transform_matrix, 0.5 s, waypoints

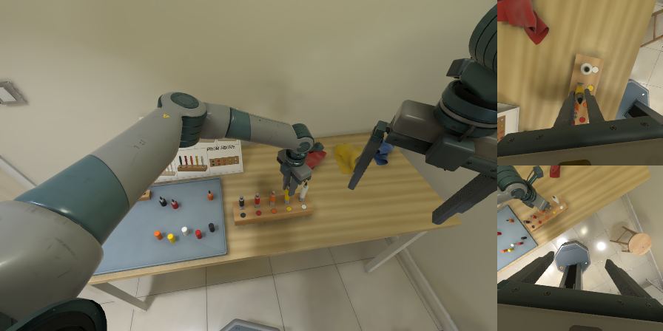R 394 -201 488, -1 0 -100, -34 -94 0, 128. L 639 -47 131, 0 -2 -100, -76 -65 1, 24. Base. Camera 135 12 814, 65 13 -75, 19 -98 0
right matrix: 0.939 -0.343 -0.006 0.394 -0.343 -0.939 0.000 -0.201 -0.005 0.002 -1.000 0.488; gripper: 0.128
left matrix: 0.649 -0.761 0.004 0.639 -0.761 -0.649 -0.017 -0.047 0.016 0.008 -1.000 0.131; gripper: 0.024
base: 0.000 0.000 0.000

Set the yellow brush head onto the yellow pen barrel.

left matrix: 0.744 -0.668 0.001 0.638 -0.668 -0.744 0.002 -0.044 -0.001 -0.002 -1.000 0.131; gripper: 0.039
